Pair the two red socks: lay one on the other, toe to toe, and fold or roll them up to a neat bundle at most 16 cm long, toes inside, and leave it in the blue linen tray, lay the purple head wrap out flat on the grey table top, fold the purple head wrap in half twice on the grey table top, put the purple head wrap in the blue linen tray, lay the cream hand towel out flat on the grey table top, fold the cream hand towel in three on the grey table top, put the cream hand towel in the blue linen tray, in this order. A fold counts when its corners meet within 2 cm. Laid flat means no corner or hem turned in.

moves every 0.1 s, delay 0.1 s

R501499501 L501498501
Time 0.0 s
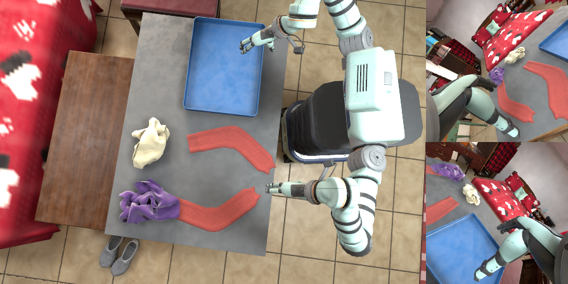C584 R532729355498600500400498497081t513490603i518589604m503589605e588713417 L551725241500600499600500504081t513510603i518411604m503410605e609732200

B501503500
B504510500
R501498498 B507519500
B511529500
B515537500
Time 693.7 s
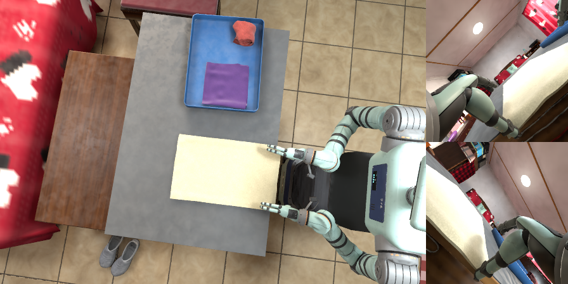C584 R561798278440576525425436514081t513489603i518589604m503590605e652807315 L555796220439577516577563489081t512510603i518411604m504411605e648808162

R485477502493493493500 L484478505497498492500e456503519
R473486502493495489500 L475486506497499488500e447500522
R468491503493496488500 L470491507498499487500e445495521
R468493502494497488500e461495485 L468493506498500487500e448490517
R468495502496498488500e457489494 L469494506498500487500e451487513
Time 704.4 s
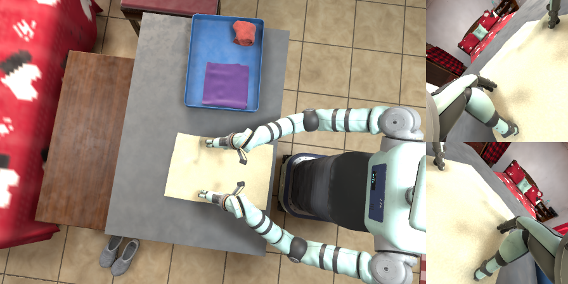C584 R501806283496600499401496514081t513490603i518589604m504590605e594781306 L495804231497600501599503486081t513506603i518411604m503410605e576780181

R501484499t500501500 L500485499501499502500t500502501m501501500
R501484499500500502500t499498499 L501485499t499504501
R501489499m500501500 L502490499500500501500t499504500
L502496500
hold
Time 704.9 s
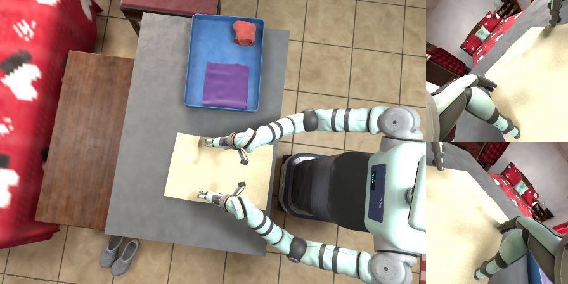C584 R501800283493600499401493515081t513490603i518589604m503589605e593780306 L494798230495600502599505487081t513510603i518411604m504410605e576779182

hold
R496495501501499503500t500508502i500498501m500497500 L496495500500501503500t500497501i500505501m500503500
R491491502502498506500t500510501i500495501m500495500 L491492501500502506500t500496501i500507501m500505500
R487489503502497508500t500509501 L486490502501503509500t500495501i500507501m500505500
R484489504502496511500t500505500i500495500m500495500 L482489502502504511500t500495501i500505500m500505500
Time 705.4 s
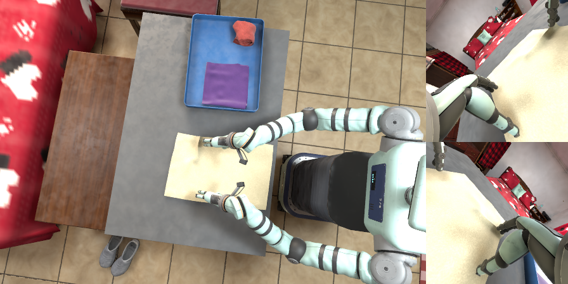C584 R497798284487599501402487513076t513497604i518585605m504586605e593779306 L491796231489599502598511485079t513508604i518417605m504414605e575778181

R482491505502496512500t500505500i500495500m500495500 L481491502502505512500t500494500i500505500m500505500
R481493505501496512500t500505500i500495500m500495500 L481493502502504513500i500504500m500505500
R481495504500495513500t500506500i500495500m500495500 L481496502502504513500t500496500i500504500m500505500
R481497505500495513500t500506500i500495500m500495500 L480498501503504512500t500496500i500504500m500505500
R481501505500495512500t500506500i500495500m500495500 L480501501503504512500t500495500i500504500m500505500
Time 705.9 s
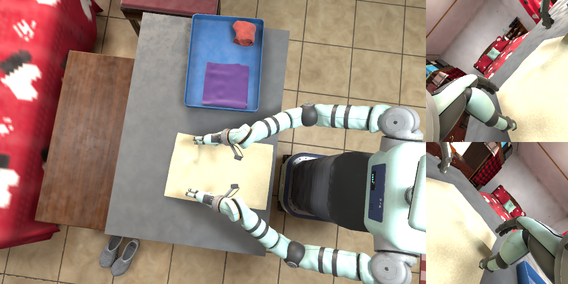C584 R485794286465594501406465504061t513505604i518578605m504579605e591776310 L479793232467594507592534478065t513500605i518424605m504421605e573775178

R481505505500495512500t500505500i500495500m500495500 L481504502503504512500i500504500m500505500
R482508505500495512500t500504500i500495500m500495500 L482506501504504511500t500496500i500505500m500505500
R484509505499495511500t500504500i500495500m500495500 L484507500504503510500t500496500m500505500
R488507504499496508500t500504500i500495500m500495500 L489506500503502507500t500495500i500505500m500505500
R493504502500498505500i500495500m500495500 L494504501501501505500i500505500m500505500
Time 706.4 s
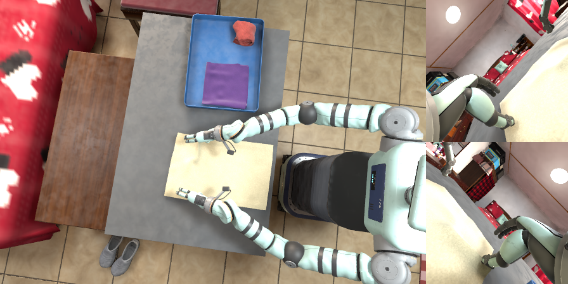C584 R474798289447585497416447496047t513512604i518570605m504572605e590774312 L468796233450586515582552475052t513494605i518430605m504429605e571773179

R498502501500499503500t500503500i500495500m500495500 L498501500t500496500i500505500m500505500
Rt500503500i500495500m500495500 L500499500501500501500t500496500i500505500m500505500
Rt500503500i500495500m500495500 Lt500496500i500505500m500505500
Rt500503500i500495500m500495500 L502498499t500496500i500505500m500505500
Rt500504500i500495500m500495500 Lt500496500i500506500m500505500
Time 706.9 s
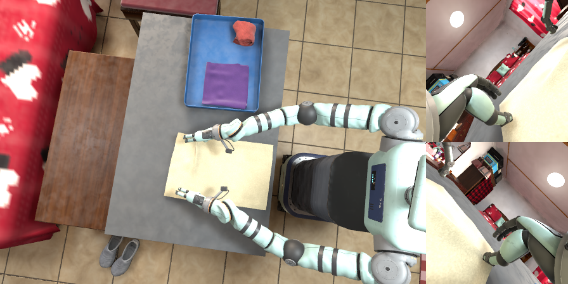C584 R472799289444583496418444495035t513516604i518563605m504564605e589773311 L466797234448584516580555475039t513488605i518438605m504436605e571773181

Rt500504500i500495500m500495500 Lt500496500i500506500m500505500
Rt500504500i500495500m500495500 Lt500495500i500506500m500505500
Rt500504500i500495500m500495500 Lt500495500i500506500m500505500
R502497499t500504500i500495500m500495500 L502498500t500495500i500506500m500505500
Rt500504500i500495500m500495500 Lt500495500i500506500m500505500
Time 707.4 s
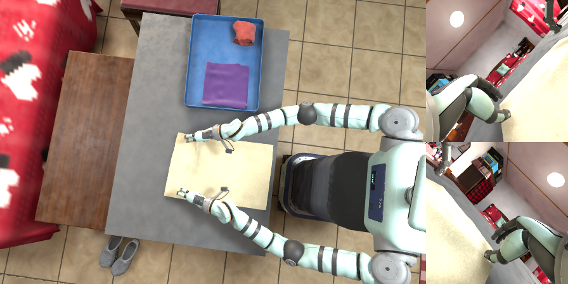C584 R472799289444583496418444495023t513521605i518555605m504557605e589773311 L467797233448584516580555475025t513482605i518446606m504443605e571773180

Rt500504500i500495500m500495500 Lt500495500i500505500m500505500
Rt500504500i500495500m500495500 Lt499495500m500505500
Rt500505500i500496500m500494500 Lt499495500m500505500
Rt500505500 Lt500495500
Rt500505500 Lt500494500
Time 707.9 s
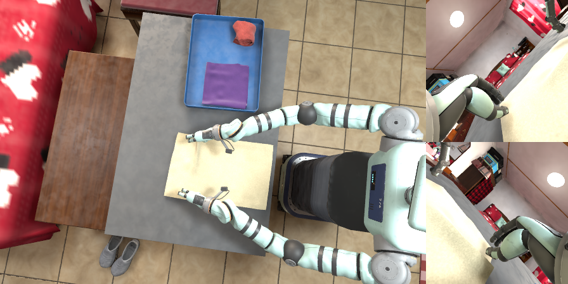C584 R472799289444583496418444495009t513527605i518548606m504549606e589773311 L467797233448584516580555475011t513475605i518452606m504451605e571773180

Rt500504499i500497499m500498499 Lt500496500
R502499500t500501500i500499500m500500499 L502499499t500495499i500503499m500502500
R502502500t500501500 L502502499t500498500i500501500m499500500
R502505500i500501500m500501500 L502505499i500499500
R502506499 L502506500i500499500
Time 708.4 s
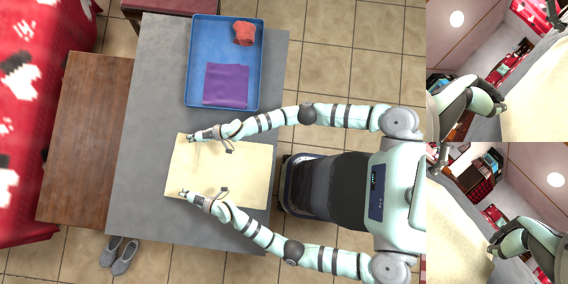C584 R472800289444583496418444495004t513531604i518547605m504547605e589773311 L467798233448584516580555475004t513469604i518454605m503453605e571773180

R502507500 L501505500i500499500
R502506500 L501505499499501500500
R502504500 L502504499
Rt499499500 L502501499500500500500
R501500499
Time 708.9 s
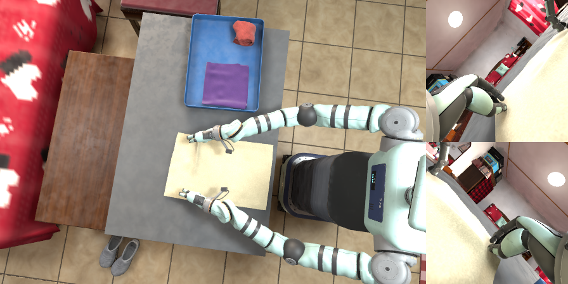C584 R472804289444583496418444495002t513533604i518547605m504548605e589774310 L467802233448584516579555474004t513469605i518453605m503452605e572774181

hold
Rt500496501
R502499500
R501499500t500495501 L501498500
R499499500 L500499500
R498499500t501495501 L499499501
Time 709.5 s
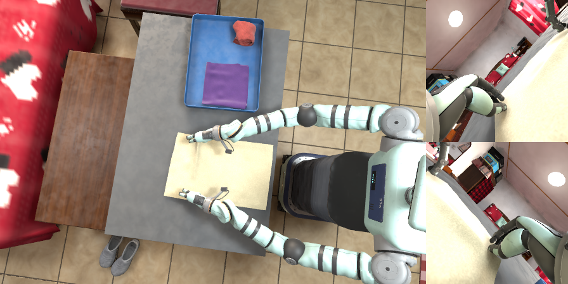C584 R472804289444583496418444495003t512532604i518547605m504548605e589774309 L467802233448584516580555474004t513469605i518453605m503452605e572774181

R496500501 L498499501
R494498501499500500500t501499500 L497499500
R494498501 L497499500500499500500
R495499501 L497499500
R495499501 L497499500
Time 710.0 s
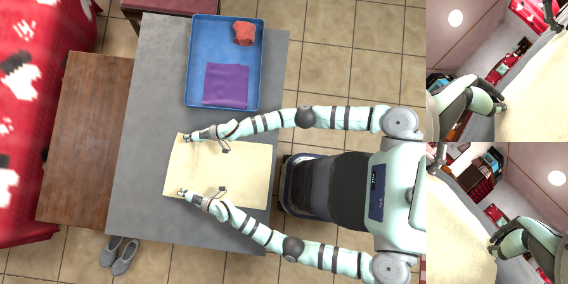C584 R468804290444583495417444495005t513530604i518547605m504548605e586769307 L465802234448584516580555474003t513468604i518453605m503452605e570771184

R495499500t499500500 L498499500
R495499500t499500501 L498499500
R497499500500500499500t499500501 L498498500
R499498500
R501498500 L501499500t499502500
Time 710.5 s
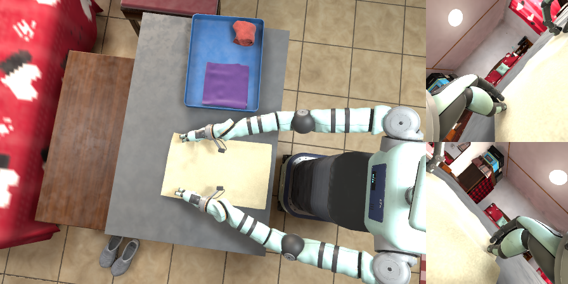C584 R464804290444583495417444495003t513532605i518547605m504548605e581760301 L462802234448584516580555475003t513468604i518453605m503452605e569768187

L501499500
R504498500
hold
hold
R505497495500499500500t500497500 L502495499
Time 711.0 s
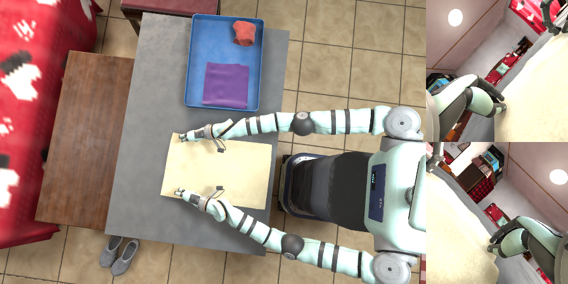C584 R464805290445583495417444495003t513532605i518547605m504548605e579758298 L462802234448584516580555475004t512469604i518453605m503452605e569768187

R507490498 L503490499
R510484504501501501500 L506485500
R513482507t500499500 L509482500t501500500
R516489505500500500500t500501500 L513483498500499498500
R517496504500500498500 L517486497499499497500
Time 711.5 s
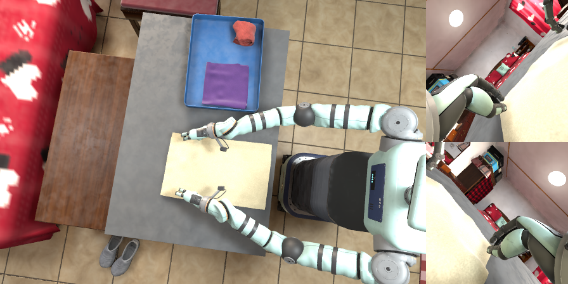C584 R468799291444583496417444495005t513530605i518547605m504548605e584766308 L464797234448584515580554475005t512470604i518453605m503452605e569770183

R516498503500500497500 L519489497499499496500t500499500
R513499503500499497500 L519490497499498495500
R509501502500499498500 L520492497498498495500
R505501501500500499500 L520494497498498496500
R504503499 L520495497499498496500
